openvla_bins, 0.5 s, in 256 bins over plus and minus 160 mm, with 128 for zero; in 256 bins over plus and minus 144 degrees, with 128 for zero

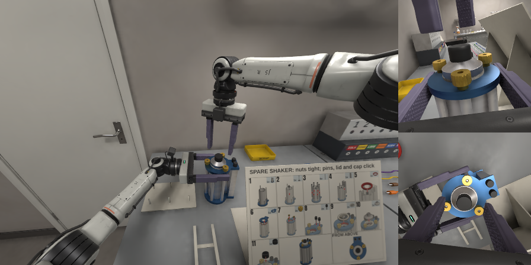R 76 55 488, 0 88 48, 87 23 -43, 68. L 95 134 529, 100 0 1, 1 48 -88, 101. Base. Camera 537, 0 -88 -48

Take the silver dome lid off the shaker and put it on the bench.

128 132 131 128 128 128 135 128 128 128 128 128 128 180 128 128 128
